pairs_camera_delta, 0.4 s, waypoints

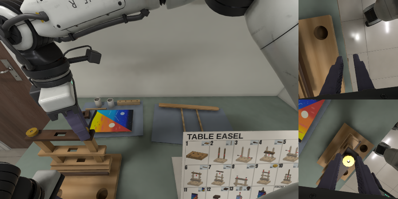R -188 88 349, -1 77 64, 48 56 -67, 32. L -241 333 345, 0 77 64, 0 64 -77, 24. Base. Head -20 40. Camera 1377, 0 -77 -64

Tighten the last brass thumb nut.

R: position x=+0 y=+1 z=-1 rotation rx=+0.3 ry=-22.3 rz=-18.7 | L: position x=+0 y=+0 z=+0 | base forward=+0 left=+0 turn_left=+0.0 | head pan=+0.1 tilt=+0.0
